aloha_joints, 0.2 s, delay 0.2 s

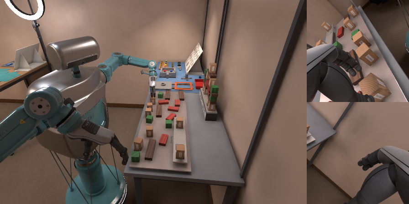R joints 129 80 -79 113 95 -89 23, 453 -372 332, 0 0 -100, 98 20 0, 96, tips 15 -12 123, 21 106 124, 4 106 125. L joints 95 104 -93 101 127 -71 -82, 341 482 88, 0 0 -100, -36 93 0, 54, tips 15 -12 124, 21 -81 125, 4 -82 125. Torso joints 229. Base. Camera 698 -674 729, -25 82 -51, 96 28 -3
[1.656, 1.816, -1.629, 1.759, 2.215, -1.247, -1.427, 0.57, 0.015, -0.012, 0.124, 0.021, -0.081, 0.125, 0.004, -0.082, 0.125, 2.243, 1.394, -1.374, 1.966, 1.657, -1.549, 0.409, 1.00, 0.015, -0.012, 0.123, 0.021, 0.106, 0.124, 0.004, 0.106, 0.125, 0.229, 0.000, 0.000, 0.000]

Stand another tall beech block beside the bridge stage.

[1.644, 1.802, -1.649, 1.746, 2.219, -1.222, -1.435, 0.57, 0.015, -0.012, 0.124, 0.021, -0.081, 0.125, 0.004, -0.082, 0.125, 2.243, 1.394, -1.374, 1.966, 1.657, -1.549, 0.409, 1.00, 0.015, -0.012, 0.123, 0.021, 0.106, 0.124, 0.004, 0.106, 0.125, 0.229, 0.000, 0.000, 0.000]
